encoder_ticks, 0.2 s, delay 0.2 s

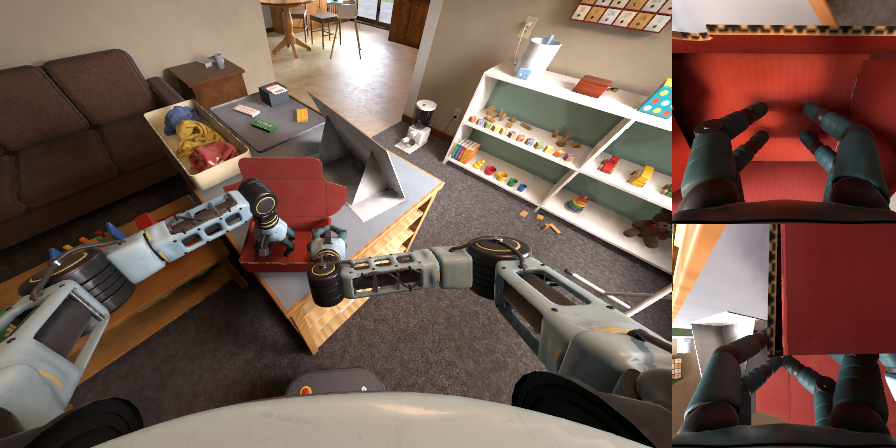R joints 56 18 -98 107 -6 -91 9, 487 -2 894, 86 -4 -51, 5 100 1, 27, tips 18 -12 130, 19 31 131, -19 4 129, -19 -9 130. L joints 56 35 -73 90 63 -86 -42, 485 152 837, 1 0 -100, 5 100 0, 36, tips 18 27 130, 19 -25 130, -19 -25 131, -19 27 131. Torso joints 721. Base. Head -3 53. Camera 125 -4 1418, 61 -3 -80, -5 -100 0
2681,2254,937,3261,1979,1009,2154,27,18,-12,130,19,31,131,-19,4,129,-19,-9,130,2689,2450,1222,3073,2761,1065,1573,36,18,27,130,19,-25,130,-19,-25,131,-19,27,131,721,0,0,2048,2015,2647

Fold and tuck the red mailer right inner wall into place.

2679,2247,937,3250,1979,1012,2154,0,18,3,124,19,8,124,-19,-15,118,-19,10,119,2682,2449,1217,3066,2756,1076,1572,38,18,27,131,19,-27,131,-19,-26,131,-19,26,131,721,0,0,2048,2016,2647
